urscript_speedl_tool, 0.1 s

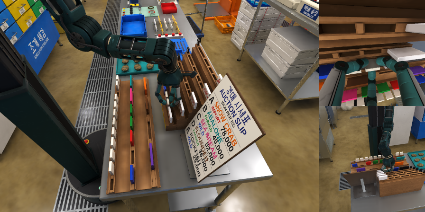R 28 524 488, -3 98 -21, -41 -21 -89, 22, tips 0 -18 151, 18 10 153, -17 10 152. Base. Camera 1411, -2 75 66, 100 3 0

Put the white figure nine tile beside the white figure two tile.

speedl(in_tool([0.003, 0.008, -0.049, 0.00, 0.00, 0.00]), a=5)
rq_move(210)
set_thumb([0.000, 0.000, 0.000])
set_index([0.000, 0.000, 0.000])
set_middle([0.000, 0.000, 0.000])
set_base([0.000, 0.000, 0.00])
